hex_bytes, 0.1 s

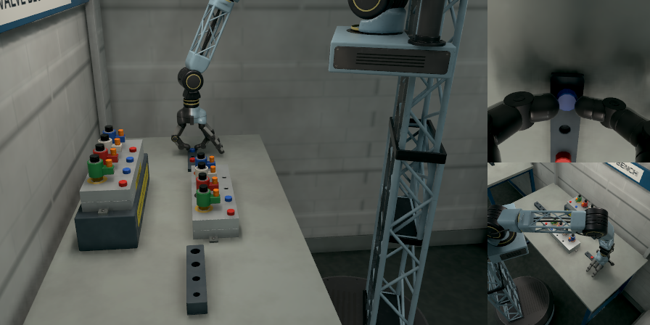R -193 660 1679, 0 100 0, 99 0 11, 14, tips 0 -22 158, 30 109 169, 0 16 160, -30 110 168. Base. Camera 684, 0 39 92, 100 -1 0

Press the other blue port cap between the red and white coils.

8017FE7F5800800800FFA80080D8028007D88188007F27F78007F980E800800800
